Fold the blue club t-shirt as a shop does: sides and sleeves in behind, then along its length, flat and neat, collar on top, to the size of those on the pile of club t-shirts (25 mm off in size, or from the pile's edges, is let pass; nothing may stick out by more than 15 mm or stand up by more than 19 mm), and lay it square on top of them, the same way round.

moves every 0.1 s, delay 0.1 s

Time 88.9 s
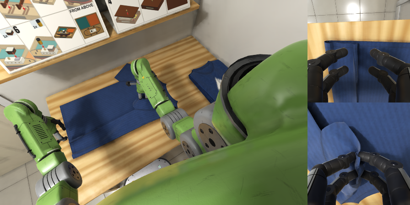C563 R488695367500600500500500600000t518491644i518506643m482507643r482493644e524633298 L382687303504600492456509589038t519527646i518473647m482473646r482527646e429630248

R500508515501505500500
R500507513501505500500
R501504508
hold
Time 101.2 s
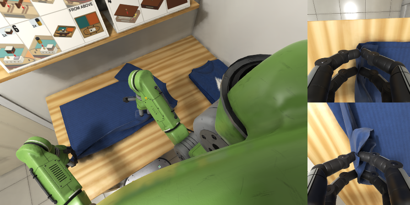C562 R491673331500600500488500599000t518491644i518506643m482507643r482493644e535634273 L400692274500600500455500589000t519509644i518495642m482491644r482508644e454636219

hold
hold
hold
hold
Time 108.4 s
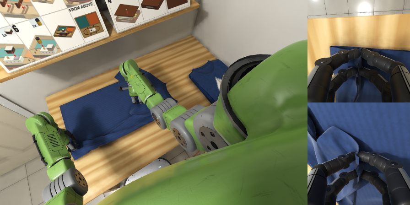C563 R479702360510598482489519598000t518490644i518506643m482507643r482493644e515630306 L391705292509598481456521587000t519509644i518495643m482491644r482507643e433633244

R502501506 L500501500
R503502506 L500502500
R503502506
R503502506 L500501500
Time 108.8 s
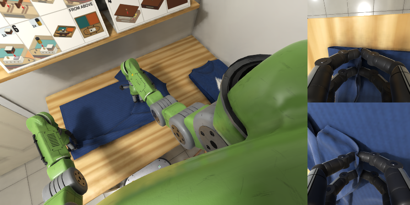C563 R480703363510598482490519598000t518490644i518506643m482507643r482493644e514629309 L391706292509598482456521587000t519509644i518495643m482491644r482507643e433633244

R503502505 L500501500
hold
hold
R501499500
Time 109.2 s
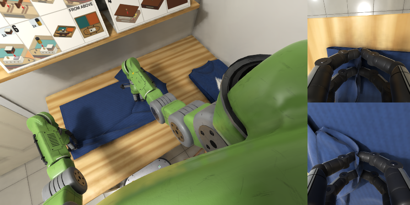C563 R481704365509598482490519598000t518490644i518506643m482507643r482493644e514627310 L391706292509598481456521587000t519509644i518495643m482491644r482507643e433633244

hold
R501499499
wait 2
R503502499 L502501499
R505505499 L504502498
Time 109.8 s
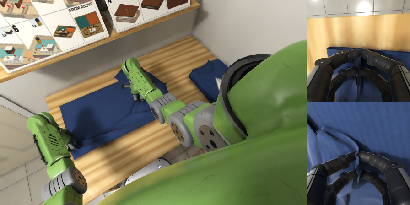C563 R481703365509598482490519598000t518490644i518506643m482507643r482493644e514627311 L391706293509598482456521587000t519509644i518495643m482491644r482507643e433633244

R505505499 L505501498
R503503499t500520489i500472483m500471482r500529482 L504500499t499479489i500526484m500531481r500470482
R502501499t500515493i500479489m500478488r500523488 Lt499485493i500519490m500523488r500478489
Rt500513494i500481491m500481490r500520490 Lt499488495i500515493m500520491r500482492
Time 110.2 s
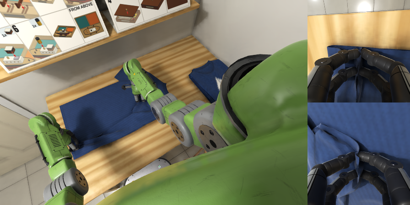C563 R483706365510598482490519598000t518490644i518506643m482507643r482493644e514628311 L392707292509598482456521587000t519509644i518495643m482491644r482507644e434634244

Rt500509496i500488494m500487494r500513494 L500499499t500493496i500509496m500513494r500488495
R500498500t500501500i500501500m500499500r500501500 L500498499t500500499i500499501m500502499r500499500
R500497500t500489502i500515503m500513503r500487503 Lt500511501i500486503m500489501r500512502
R500497500t500493502i500511503m500509502r500491502 L501497500t500506502i500490503m500493502r500509502
R500495500t501489502i500514503m500514502r500486502 L501495500t500510502i500486502m500488502r500513502
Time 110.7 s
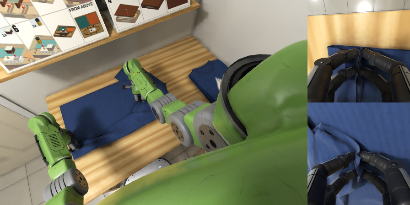C563 R483705365510598482490519598005t518488645i518509644m482510645r482490645e514628311 L392707292509598482456521587005t519512645i518491645m482489645r482510645e434633244

R501493500500499500500t500498501i500505501m500505501r500495501 L500493500t500510501i500488501m500489501r500512501
R501491499501496501500t500494500i500508500m500507500r500492500 L499491501502500501500t500508500r500509500
R501490498503494503500t500498500i500502500m500502500r500498500 L499489501503500502500r500505500
R501487498504493503500t500493500i500507500m500507500r500493500 L499488501504500502500
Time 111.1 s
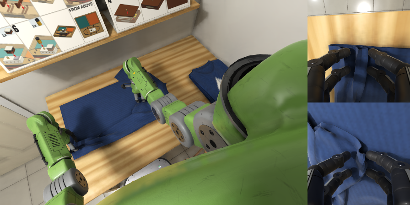C563 R483703365509598483487518597026t518479647i518521647m482521647r482479647e515628310 L392704293509598483456519588033t519525647i518476647m482476647r482524647e434633243

R503486497503493503500t500498500i500502500m500502500r500498500 L498488501504500502500
R503484497503492503500t500494500i500507500m500507500r500493500 L497487502504500502500
R503483496504492502500t500499500i500502500m500502500r500498500 L495485503504500502500
R503482496504493502500t500494500i500507500m500507500r500493500 L494484504504500502500
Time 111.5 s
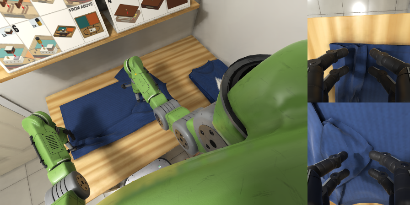C563 R483697365506599489475512596037t518473647i518526647m482526647r482474647e518631305 L390699294506599489455513589036t519526647i518474647m482474647r482526647e435633241

R504481496503493503500t500498500i500502500m500502500r500498500 L495484504504500502500
R504479495503492503500t500493500i500507500m500507500r500494500 L494482504504500502500
R505477494503492502500t500498500i500502500m500502500r500499500 L493480504504500502500
R505475493503493502500t500494500i500507500m500507500r500493500 L492479505504500502500
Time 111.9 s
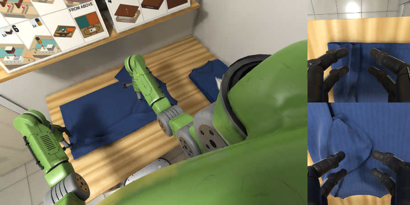C563 R484688363503600496464505593047t518468647i518531647m482531647r482469647e521633299 L388692296503600495455506589036t519526647i518474647m482474647r482526647e436633240

R505476494503493502500m500505500 L492480505504500502500
R503485496 L495487503
R501495498500499500500 L499495501
hold
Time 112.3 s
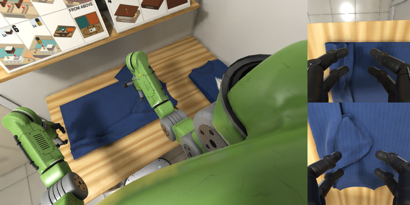C562 R486679361500600501455500589058t518463647i518537647m482537647r482463647e523633296 L384684299500600500455500589036t519526647i518474647m482474647r482526647e434631241

hold
hold
R501499499
R499500503501496501500i500499500m500499500r500501500 L499500501501496500500
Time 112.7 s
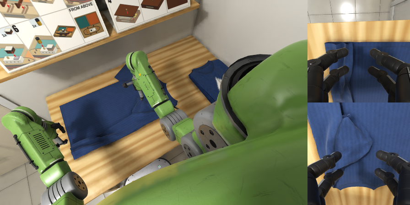C563 R486679361500600500455500589059t518463647i518538647m482538647r482462647e523633295 L384684299500600500455500589036t519526647i518474647m482474647r482526647e435631241

R494502510503489501500 L495503504503489499500
R491503516504484501500t500502500i500497500m500497500r500503500 L492505507504484499500
R489504517505483501500t500507499i500492499m500492499r500508499 L491505508505482499500
R490505516505483501500t500502500i500498500m500498500r500502500 L491505507505482499500
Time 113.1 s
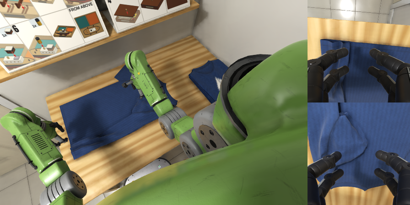C562 R483680366499600503443497582058t518463647i518537647m482537647r482463647e522632298 L382686301501600503443498582036t519526647i518474647m482474647r482526647e433632242

R491504515505483501500 L492505507505483499500
R492504515505483501500t500499500i500501500m500501500r500499500 L493505507505483499500
R492504515505483501500 L492504507505483499500
R492505514505483501500t500501500i500499500m500499500r500501500 L492504507505482499500
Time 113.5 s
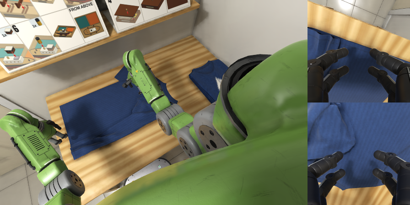C563 R479683373497600509424491564053t518466647i518534647m482534647r482466647e520631301 L379688305501599511423494564036t519526647i518474647m482474647r482526647e431633242

R491505514505483501500t500501500 L492505507504482499500
R492506514504483501500t500502500i500497500m500498500r500503500 L492505508504483500500
R492506514505483501500t500506499i500491499m500492499r500509499 L492505508505483500500
R493506513505483500500t500502500i500498500m500498500r500502500 L493505507505483499500
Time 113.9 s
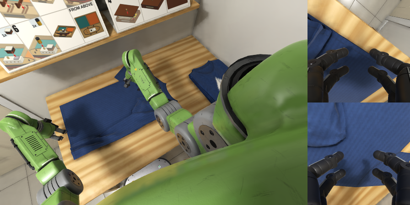C563 R475685379493599514411488544051t518467647i518533647m482533646r482467647e518630304 L375690308500599516410493543036t519526647i518474647m482474647r482526647e429633243

R493506511506483499500t500506499i500493499m500493499r500507499 L492504507505483499500
R493506512507483499500t500500501i500502500m500501500r500498500 L492505507505482499500
R492507511506483498500t500499500 L492505507505482499500
R492507512506482498500t500499501i500502501m500502501r500498501 L493505507505483499500
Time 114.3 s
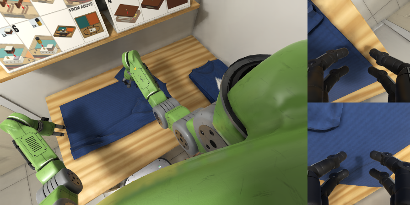C563 R471689386490598520402487515039t518472646i518527646m482527646r482473646e517629306 L371693312496597523401492514036t519526647i518474647m482474647r482526647e429634243

R493509511507482498500 L493505508505483499500
R494509511507483498500t500502500i500498500m500498500r500502500 L493505508505483499500
R494508510506483498500t500506498i500491498m500491498r500508498 L492504508505483500500
R494508510506483498500t500502500i500498500m500498500r500502500 L493504507504482499500
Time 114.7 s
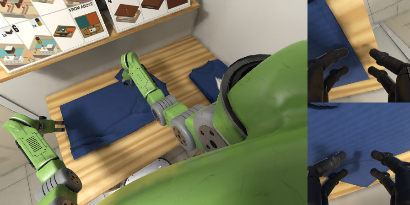C563 R468692391488596525401490491042t518471647i518529647m482529647r482471647e515628309 L368696316492596528401494491036t519526647i518474647m482474647r482526647e428634244

R494510510507483498500 L493504507505482499500
R494510510507483498500t500499501i500502501m500502501r500499501 L493505508505483499500
R495510509506483498500 L493505508505483499500
R497508506505486499500 L494503506504487500500
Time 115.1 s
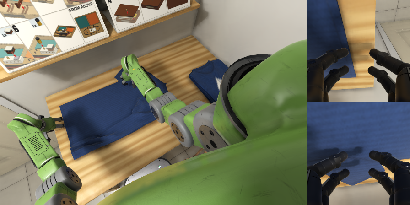C563 R464697397484594530408497461037t518473647i518526647m482526646r482474647e513627311 L363698320485594532408498461036t519526647i518474647m482474647r482526647e427634245

L498501502502494500500
R500500499501499500500
hold
R501499499
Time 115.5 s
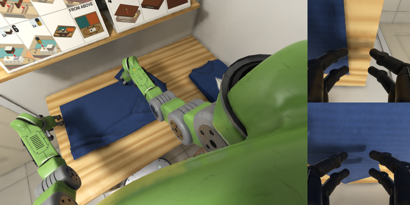C563 R463699398481593532413500450036t518474647i518526647m482526647r482474647e513626312 L362699322482593533413500450036t519526647i518474647m482474647r482526647e427634246

hold
hold
R501498499e500503501 Le499504502
R501498499e500507500 Le499508502
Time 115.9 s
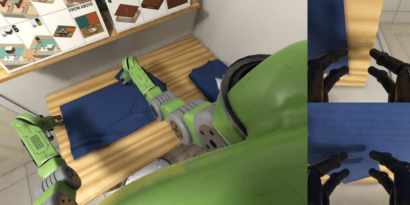C563 R463699399481593532413500450036t518474647i518526647m482526647r482474647e513626312 L362699322482593533413500450036t519526647i518474647m482474647r482526647e427634246

Re500510500 Le499510501
Re500511501 L500498499e499511502
Re500513501 Le499513502
Re500514501 Le499514502
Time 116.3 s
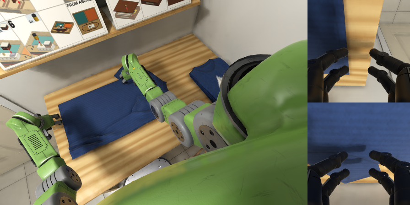C563 R463694398481593532413500450036t518474647i518526647m482526647r482474647e514626312 L361694322481593533413500450036t519526647i518474647m482474647r482526647e427633246

Re499514501 Le499514502
Re499514502 L501498500e498513503
Re499513502 Le498512503
Re498512503 Le497512503
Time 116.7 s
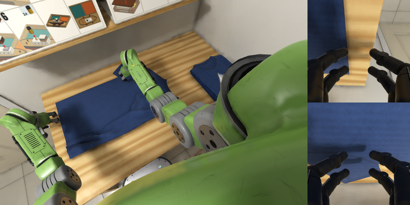C563 R463687399481593533413500450036t518474647i518526647m482526647r482474647e514626311 L362687322481593533413500450036t519526647i518474647m482474647r482526647e427633246

Re498511503 Le497512503
R501499499e498511503 Le497511503
Re498510503 Le497510503
Re498509503 Le497509503
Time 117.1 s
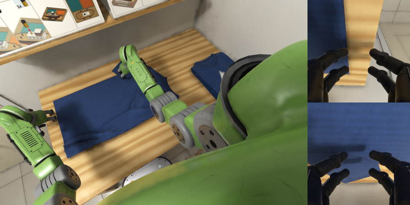C563 R463681399481593533413500450036t518474647i518526647m482526647r482474647e514625311 L361681322481593533413500450036t519526647i518474647m482474647r482526647e427632246

Re498509503 Le497509503
Re498509503 Le497509503
Re498508503 Le497508504
Re498507503 Le497507503
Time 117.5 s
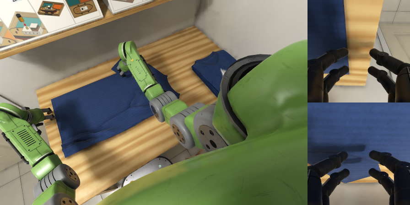C563 R463677399481593532413500451036t518474647i518526647m482526647r482474647e514626311 L362677322482593533413500450036t519526647i518474647m482474647r482526647e426632247

Re498506503 Le497507503
Re498506503 Le497507503
Re498506503 Le497506503
Re498505503 Le498505503
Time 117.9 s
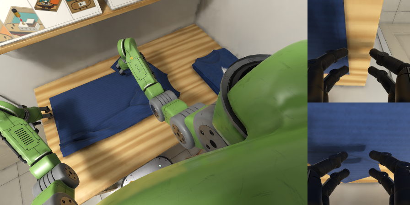C563 R463672399481593532413500451036t518474647i518526647m482526647r482474647e514624312 L361672322481593533413500450036t519526647i518474647m482474647r482526647e426631247

Re498504503 L501500499e498505503
Re498504503 Le498505503
R501500499e498504503 Le498504503
Re498503503 Le498503503
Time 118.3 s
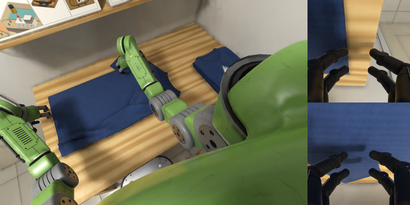C563 R463669399481593532413500450036t518474647i518526647m482526647r482474647e513624312 L362669322482593533413500450036t519526647i518474647m482474647r482526647e425631248

Re498503503 Le498503503
Re498503503 Le498503503
Re498503503 Le498503503
Re498502503 Le498503503
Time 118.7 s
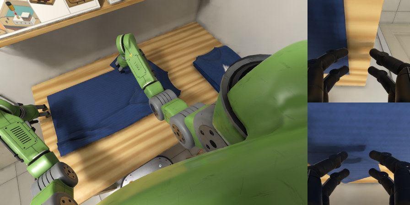C563 R463668399481593532413500450036t518474647i518526647m482526647r482474647e513624312 L362667322482593533413500450036t519526647i518474647m482474647r482526647e425631248

Re498502503 Le498502503
Re499502502 Le498502502
Re499501502 L501500499e498502502
Re499501502 Le498501502
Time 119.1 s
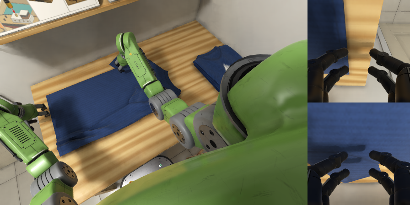C563 R463665399481593533413500450036t518474647i518526647m482526647r482474647e513624313 L361665322482593533413500450036t519526647i518474647m482474647r482526647e425630248

Re499501502 Le498501502
Re499501502 Le499501502
Re499501502 Le499501502
Re499500502 Le499501502
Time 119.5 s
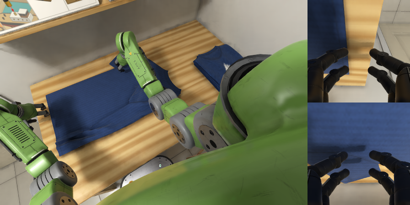C563 R463665399481593532413500451036t518474647i518526647m482526647r482474647e513624313 L361665322482593533413500450036t519526647i518474647m482474647r482526647e424630249

Re499500502 Le499501502
Re499501502 Le499500502
R500500500e499501502 Le499500502
Re499500502 L501500499e499501502
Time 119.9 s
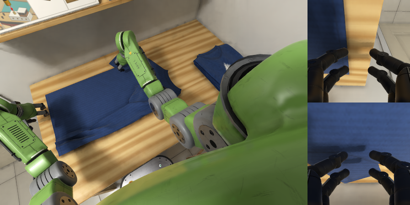C563 R463664399481593533413500451036t518474647i518526647m482526647r482474647e513623313 L361664322482593533413500450036t519526647i518474647m482474647r482526647e424630249

Re499500502 Le498501502
Re499504502 Le498504503
hold
R501499499
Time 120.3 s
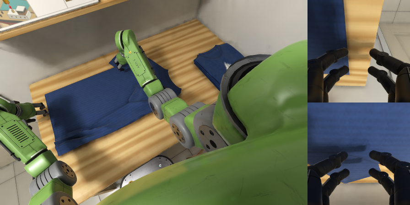C563 R463662399481593532413500450036t518474647i518526647m482526647r482474647e513623313 L362662322482593533413500451036t519526647i518474647m482474647r482526647e424630249

hold
hold
hold
B506499499
B516496496
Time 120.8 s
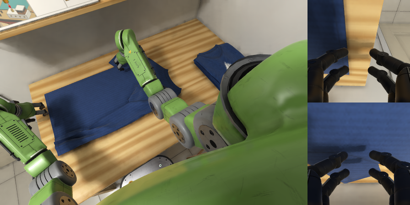C563 R463662399481593532413500450036t518474647i518526647m482526647r482474647e513623313 L361662322482593533413500450036t519526647i518474647m482474647r482526647e424630249

B528494493
B537492491
B542490490
B542490490
